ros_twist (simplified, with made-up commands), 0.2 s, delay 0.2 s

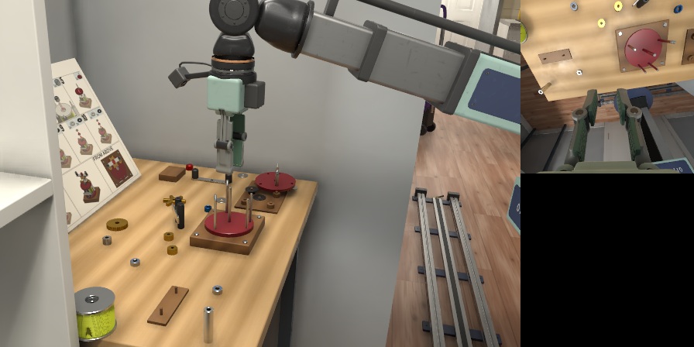R 670 87 186, 0 0 -100, -27 -96 0, 28. Base. Camera 557 847 466, 8 -93 -36, -99 -10 4

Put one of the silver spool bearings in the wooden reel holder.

twist: {linear: {x: 0.001, y: 0.113, z: -0.189}, angular: {x: -0.04, y: -0.01, z: 0.47}}
gripper: {position: 0.028}
cmd_vel: {linear: {x: 0.000, y: 0.000}, angular: {z: 0.00}}
